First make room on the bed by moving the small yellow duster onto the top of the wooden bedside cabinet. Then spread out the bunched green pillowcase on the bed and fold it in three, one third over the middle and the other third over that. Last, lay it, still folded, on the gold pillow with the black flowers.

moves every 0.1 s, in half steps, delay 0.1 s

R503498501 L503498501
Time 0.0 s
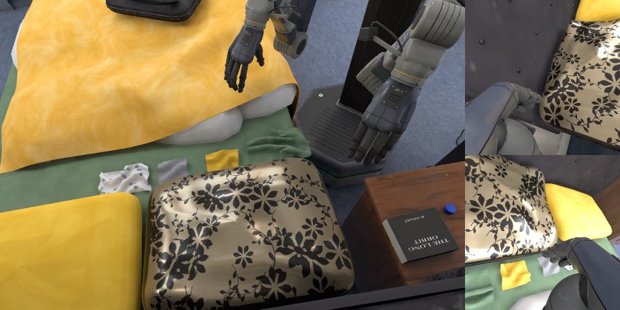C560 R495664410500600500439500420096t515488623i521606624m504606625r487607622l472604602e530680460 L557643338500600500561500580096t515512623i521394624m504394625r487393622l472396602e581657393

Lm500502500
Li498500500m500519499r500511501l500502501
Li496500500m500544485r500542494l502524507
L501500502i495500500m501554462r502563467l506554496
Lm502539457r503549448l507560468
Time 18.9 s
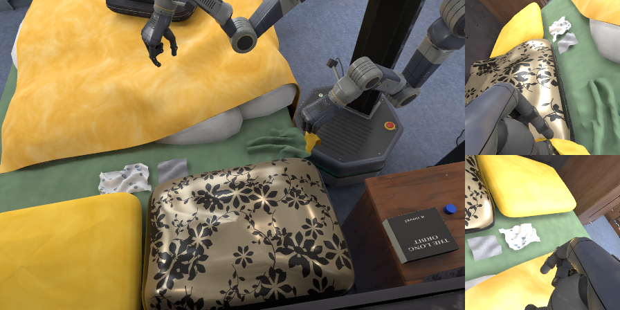C560 R428661433500600500427500432029t515516624i515577625m506543574r490540566l479539560e489671464 L543704384488599495592513536000t514470624i519457623m506455563r490457556l478458551e626709421

L599502461501486502500
L597506455500486500500
L590510449500486500500
L586514442498486501500
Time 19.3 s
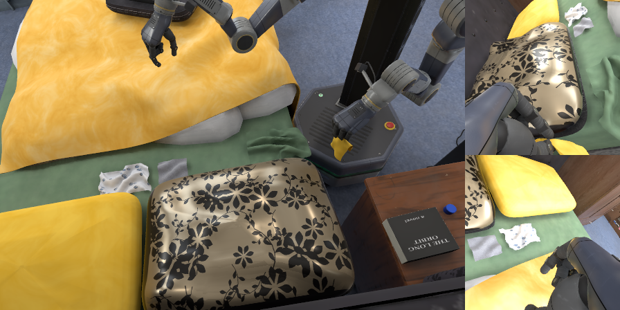C560 R429661433500600500427500432029t515516624i515577625m506543574r490540566l479539560e489671464 L564704375487599494588514545000t514470624i519457623m506455563r490457556l478458551e641709423

L584514437498486501500
L584516437498486501500
L584516437499486503500
L584516437501486502500e499500509
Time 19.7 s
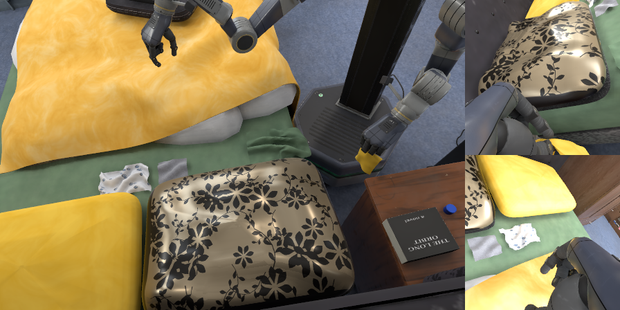C560 R429661433500600500427500432029t515516624i515577625m506543574r490540566l479539560e489671464 L582708361487599491583516554000t514470624i519457623m506455563r490457556l478458551e646708429

L582516437500488500500
L578518439498488501500
L570524446498488501500
L557532457498490501500
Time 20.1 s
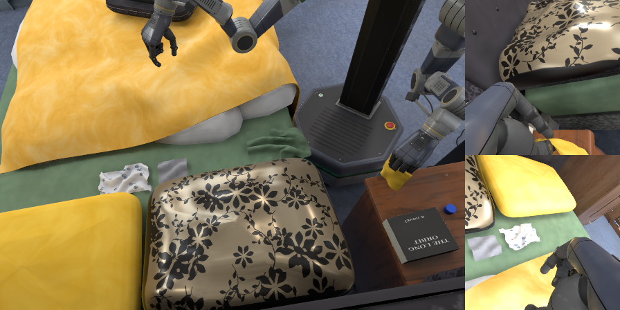C560 R429661433500600500427500432029t515516624i515577625m506543574r490540566l479539560e489671464 L599712348486599490577517562000t514470624i519457623m506455563r490457556l478458551e642709428

L541540466498492501500
L530550477500494500500
L521554482499496498500
L518552485
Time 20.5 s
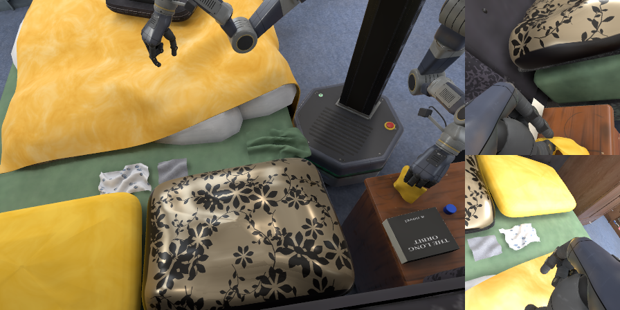C560 R429661433500600500427500432029t515516624i515577625m506543574r490540566l479539560e489671464 L607720341486598489574518565000t514470624i519457623m506455563r490457556l478458551e643708430

L515542488500498500500
L512530492
L507516495
L504506499500498500500
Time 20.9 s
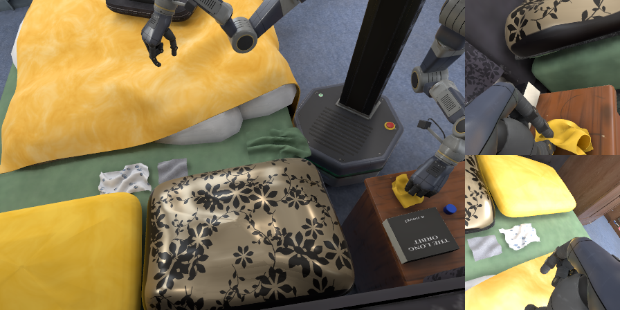C560 R429661433500600500427500432029t515516624i515577625m506543574r490540566l479539560e489671464 L610730338487599489573517566000t514470624i519457623m506455563r490457556l478458551e645708432

hold
hold
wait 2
L500500500
L498500501
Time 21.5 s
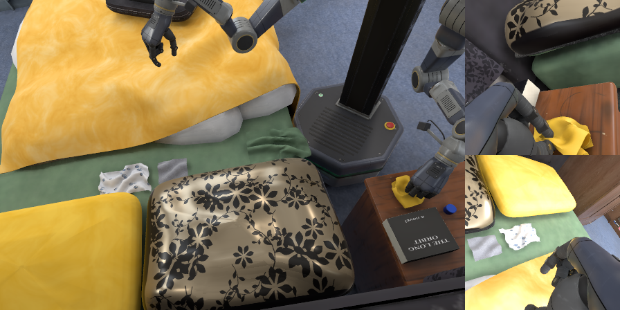C560 R429661433500600500427500432029t515516624i515577625m506543574r490540566l479539560e489671464 L610730338487599489572517567000t514470624i519457623m506455563r490457556l478458551e646708432

hold
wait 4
Lt503483495i502510495m500500501
Lt502492497i499496500m500501505r500500503l501501503
Lt502503500i498479503m500499507r500502507
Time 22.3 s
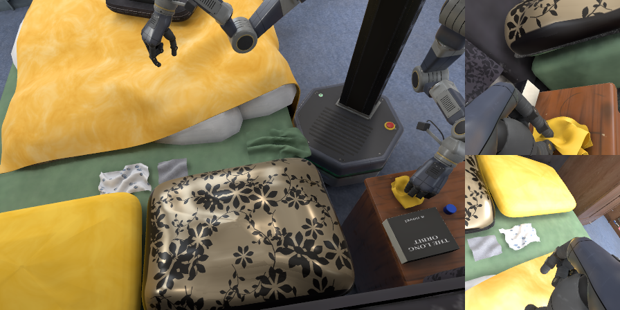C560 R429661433500600500427500432029t515516624i515577625m506543574r490540566l479539560e489671464 L610730338487599489572517567000t513470624i518457623m506455563r490457556l478459551e646708432

Lt501509500i497474502m500501509r500502505l501502507
Lt501511501i498477501m500501507r500501503
Li499489500r500500502
Lt500502500r500500502l500500502
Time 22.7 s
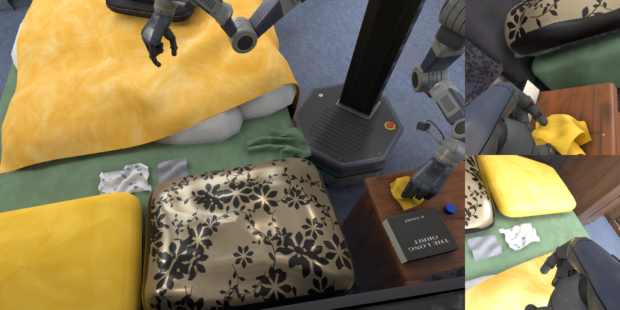C560 R429661433500600500427500432029t515516624i515577625m506543574r490540566l479539560e489671464 L610730338487599489572517567019t515477624i515430625m506457574r490459562l479461558e646708432

Lr500500502
Lt500501500i500499500r500500502
hold
Lr500501501
hold
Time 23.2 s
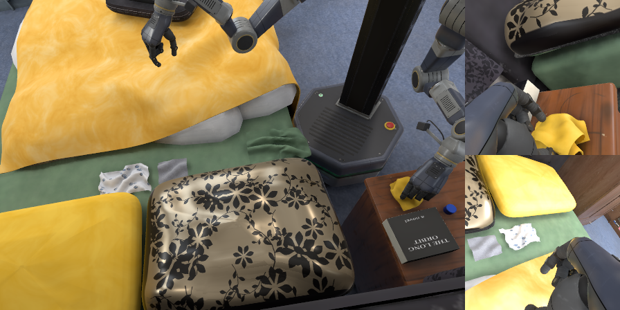C560 R429661433500600500427500432029t515516624i515577625m506543574r490540566l479539560e489671464 L610730338487599489572517567021t515479624i515428625m506457574r490460566l479461560e646708432

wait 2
L501494502
L499484503
L496468506
L491446510
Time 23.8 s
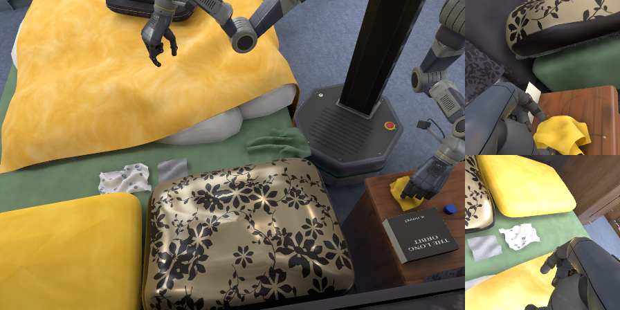C560 R429661433500600500427500432029t515516624i515577625m506543574r490540566l479539560e489671464 L609727339487599489572517567022t515479624i515428625m506457574r490460566l479461560e645708431

L489438510
L491448510
L496466506
L499484503
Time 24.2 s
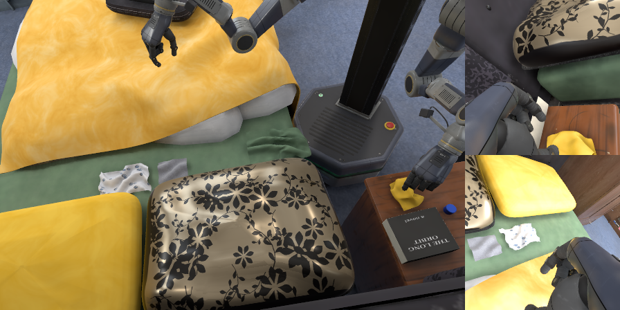C560 R429661433500600500427500432029t515516624i515577625m506543574r490540566l479539560e489671464 L607716341487599488572517567022t515479624i515428625m506457574r490460566l479461560e638709427

hold
hold
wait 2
R505504502t500502500i500498500 L489498510500504500500t500499500i500501500
R510508503500498500500t500505500i500496500m500500499r500500499l500500499 L473496524500506500500t500496500i500503500l500500499
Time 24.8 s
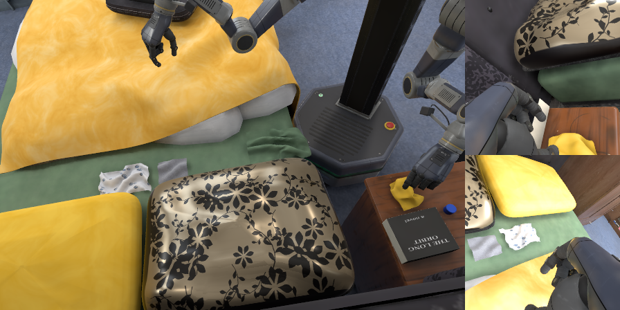C560 R429661433500600500427500432029t515516624i515577625m506543574r490540566l479539560e489671464 L607715341487599489572517567022t515479624i515428625m506457574r490460566l479461560e638709427

R516516503t500503500i500497500m500501500 L453492540500510500500t500499500i500501500l500501500
R521522505500498500500t500506499i500495499m500500499 L434488555500516500500t500496500i500503500m500500499l500500499
R525526506500496500500t500501500i500498500m500500501 L423488563499518498500t500501500i500499500m500499500l500500501
R525526506500496500500t500505500i500495500m500500499 L419488566501518497500t500496500i500503500l500499500
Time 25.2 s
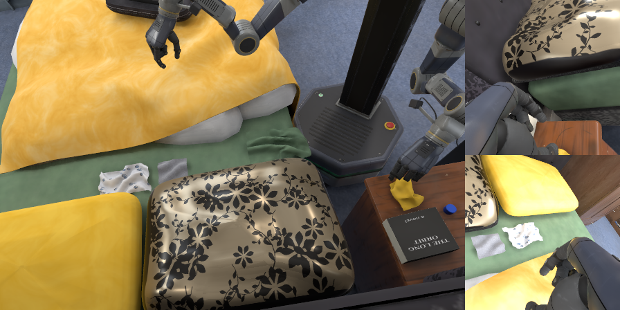C560 R432665434500600500428500431021t515521624i515573625m506544574r490540566l478539559e492677465 L595713351487599490579516560017t515475624i516430625m506457574r490460566l479461559e647708430

R525526506500496500500t500500501i500499501m500500501r500500501 L418488567502518499500t500501500i499500500m500500501
R525528506500496500500t500505499i500495499m500500499r499500500 L416488568500518500500i500499500
R525528506500496500500t499500500i500499500m500500501r500500501 L418488569500518500500i499500500
R525526506500496500500t499500500i500501500 L418488567502520499500i500499500l500501500
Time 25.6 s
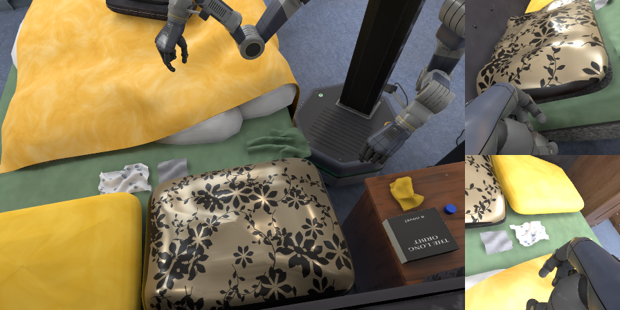C560 R437671435499600500430500429018t515523624i515570625m506543574r490540566l478539559e496682466 L578711363487599492585515550017t515476624i515430625m506456574r490460566l478460559e648708428

R527526505499496498500t500503500i500497500m500501500r500500499 L416490563502520499500t500495499i500505499m500500499
R525528506499496498500t500502500i500498500m500500501r500500499 L413496560502518499500t500498500i500503500m500500499
R525528506500494500500t501505499i501496499m499500500 L410508553501516497500t500498500i500502500
R525528506t501511498i501490498m500500497r500501498l501500498 L407516543501514497500t501493499i501506499m500500498r500499498l501499498
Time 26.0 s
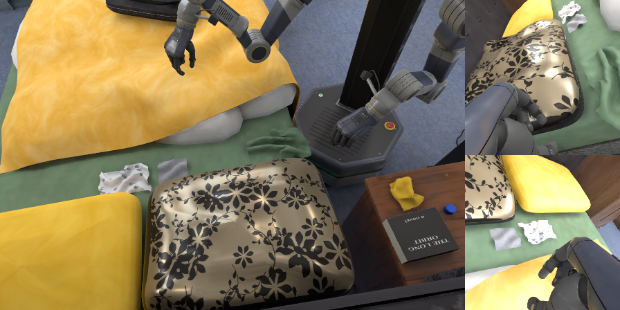C560 R443678437500600500432500426014t515526624i515568625m506543574r490540565l478539559e502689468 L557710379488599495592513536014t515474624i515432625m506457573r490460566l478461559e637709422

R525526506500496500500t500501500i499500500m500501500r500500501l501500501 L403522538501512497500t500499500i500501500m500500501r500500501l501500500
R525526504500496500500t500505499i500495499m500500499r500500499l501500500 L403524536501512497500t500495499i500505499m500500499r500500499l500500499e430494499
R525528506500496500500t499496501i499502501m500500502r500500501l500500501 L403526536501514497500t499502500i499499500m500500502r500500501l500500501
R525528506500496500500t500502500i500498500m500500501 L403526536501514497500t500496499i500504499m500500499r500500499l500500499
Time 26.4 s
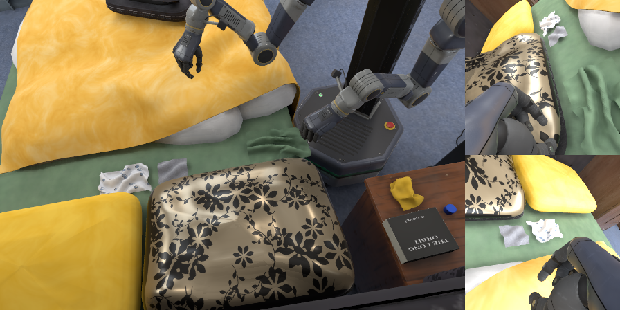C560 R448685438500600500435500424006t515532623i516563624m506544573r490540565l479539559e508694470 L535715387491600497596510527008t515469623i516436624m506457573r490460565l479461559e622708421

R525526506500496500500t501510497i501490497m500500498r500500498l500500498 L404526534501512497500t500502501i500498501m500500501r500500501l500500501
R527526505499496498500t500499501i500499501m500500501r500500501l500500501 L403528532501512497500t501495499i501505499m500500499r500500499l500500499
R527526505499496498500t500503500i500498500m500500501r499500500l501500500 L406534529501512497500t500502501i500499501m500500501r500500501l500500501
R525526506500496500500t499495502i499504502m500500502r500500502l500500501 L411542525501508496500t500497500i500502500
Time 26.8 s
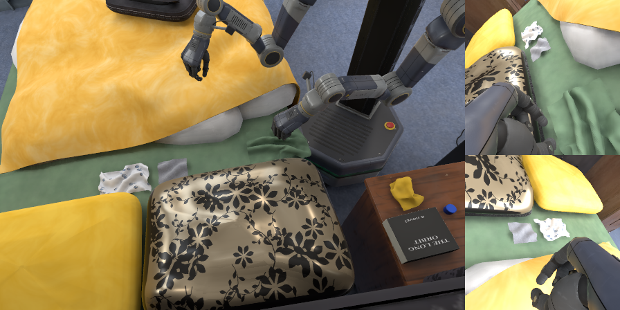C560 R453691439500600499437500422001t516535623i516560624m506543573r490540565l479539559e515699472 L513722395494600499598506517005t516468623i516438624m506457573r490460565l478461558e607704421

R523522505500496500500t500503499i500496499r501500500 L419556518501506496500t499503501i499498501
R518518502t501510497i502489497m500500497r500500497l500500498 L429564510501502496500
R511510502500498500500t500498501i500502501m500500501r499500500l500500501 L448556503501500497500
R507504502i499506502m500500501r500500501l500500501 L466542501501500497500
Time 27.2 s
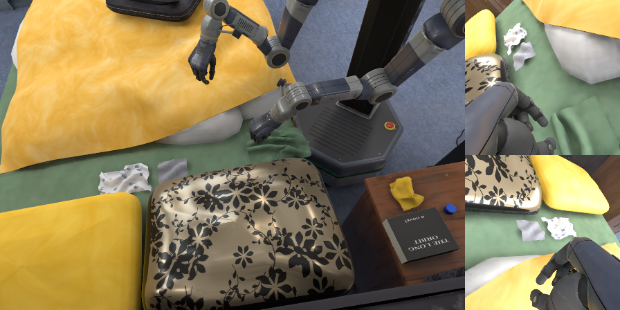C560 R457696440500600500439500421000t516540622i517554623m506543572r490540564l479539558e520702473 L496734399499600500599501513008t515470624i515436625m507457574r490460566l478461559e595698420

R504500501r500500502 L482524498
L495508498
hold
Rt500499500 L502500499
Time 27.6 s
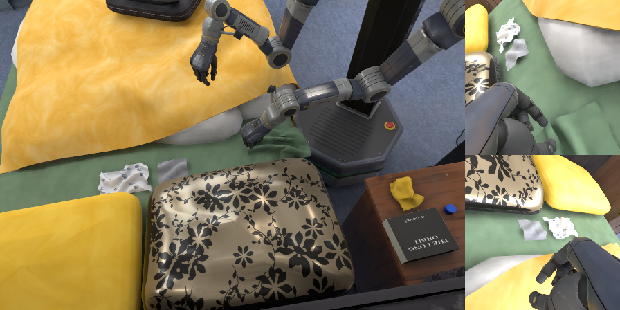C560 R458696440500600500439500421004t515533625i516561625m506544574r490540566l478539560e520702473 L493738399500600500599500513009t515470624i515436625m507457574r490460566l478461559e593697419

hold
hold
L502502499
L503510501
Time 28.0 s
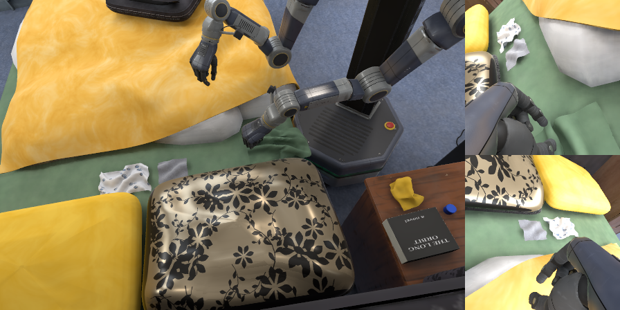C560 R458696440500600500439500421005t515532625i516561625m506544574r490540566l478539560e520702473 L493739399500600500599500513009t515470624i515436625m507457574r490460566l478461559e593697419

L503520501
L501526502
L500526500
L500526500
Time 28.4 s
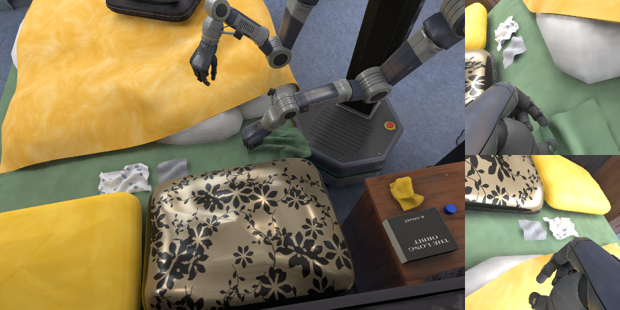C560 R458696440500600500439500421005t515532625i516561625m506544574r490540566l478539560e520702473 L492743399500600500599500513009t515470624i515436625m507457574r490460566l478461559e594697419

L501520502
L503512501
L503506501
hold
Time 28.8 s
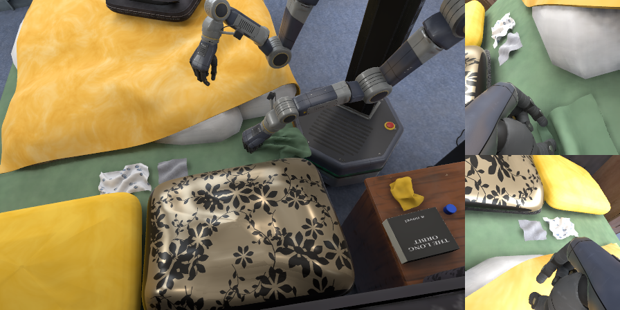C560 R458696440500600500439500421005t515532625i516561625m506544574r490540566l478539560e520702473 L492747399500600500599500513009t515470624i515436625m507457574r490460566l478461559e594697419

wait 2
L502502499i500499500
hold
L496502499
L489502498
L479502495
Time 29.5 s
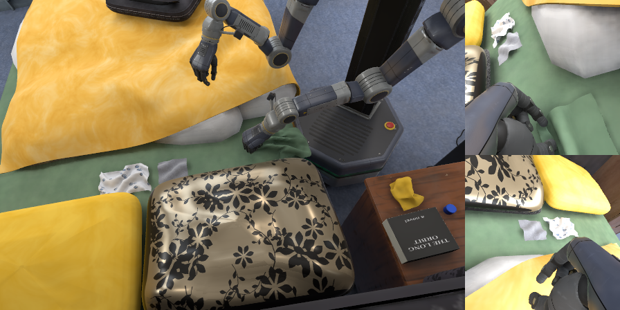C560 R458696440500600500439500421005t515532625i516561625m506544574r490540566l478539560e520702473 L492748399500600500599500513009t515471624i515437625m507457574r490460566l478461559e593697419

L472502493
L468502492
L467502490
L467502490t501495499
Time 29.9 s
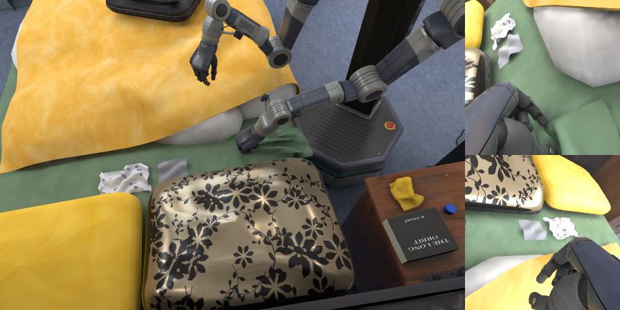C560 R458696440500600500439500421005t515532625i516561625m506544574r490540566l478539560e520702473 L485748397501600500599499513013t514475625i515435625m507457574r490460566l478461559e585690416

L468500492t501494499
L475500494t501493499
L482500496i500503499
Lt501492498i501507498m500500498r500500498l501500498
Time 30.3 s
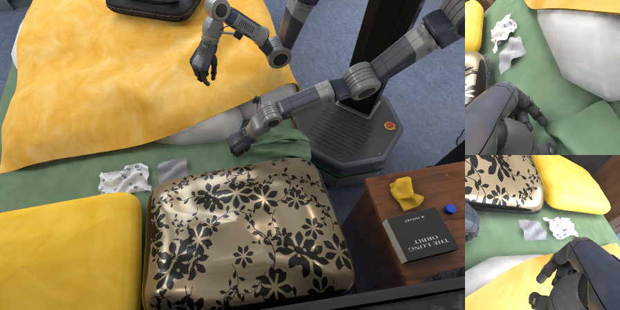C560 R458696440500600500439500421005t515532625i516561625m506544574r490540566l478539560e520702473 L479748396501600500599499513011t515472624i515435625m507457574r490460566l478461559e579684414

L497500499t501492498i501507498m500500497r500500497
Lm500500497l501500497
Lt500497499m500500497r500500497
Lt500499500i500500501m500500497r500500497l500500498
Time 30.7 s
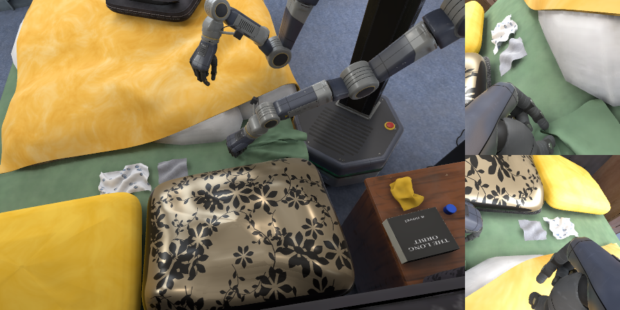C560 R458696440500600500439500421005t515532625i516561625m506544574r490540566l478539560e520702473 L478748396500600500599500513000t516465623i516442623m507457571r490460563l479461557e579684414

Lt500501501i500498501m500500497r500500497l500500498
Li499498501m500499498r500499498l500499498
Lm500499500l500499500
Lt499501501r499499501
